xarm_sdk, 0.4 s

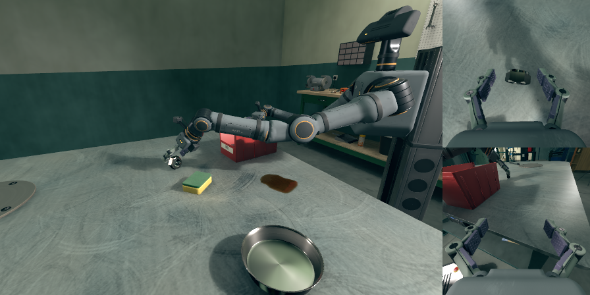R 656 -161 60, 33 92 -21, 94 -35 -6, 106. L 797 419 53, 70 -9 -71, -20 -98 -7, 83. Camera 310 1043 367, 38 -86 -35, -92 -39 -4
right.set_servo_cartesian([655.8, -160.9, 60.2, -164.0, -77.3, 54.1])
right.set_gripper_position(850)
left.set_servo_cartesian([797.3, 418.7, 53.2, -174.5, -44.4, -15.3])
left.set_gripper_position(669)

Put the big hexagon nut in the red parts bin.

right.set_servo_cartesian([656.0, -160.8, 59.9, -164.0, -77.3, 54.0])
left.set_servo_cartesian([797.3, 417.9, 25.1, -175.1, -44.7, -15.4])
